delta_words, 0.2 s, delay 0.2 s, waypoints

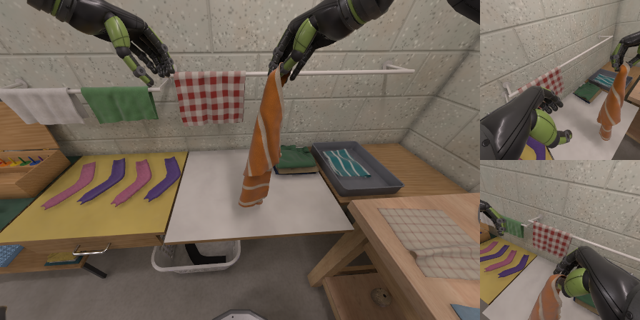R 77 82 377, -48 88 3, -18 -13 97, 0, tips 15 45 121, 22 56 125, 4 55 124, -12 52 122, -27 54 109. L -172 81 379, 43 90 -5, -32 10 -94, 49, tips 15 -15 125, 21 -79 125, 4 -79 126, -13 -79 121, -27 -82 110. Base. Head 0 40. Camera 599, 0 65 76, 100 0 0

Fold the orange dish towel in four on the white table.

R away 1 tipaway 0t502510495i499491497m500498500r500501500l499501500 L right 0 tipaway 0 close 1t500500500i500500500m500500500r500500500l500500500 B500499500
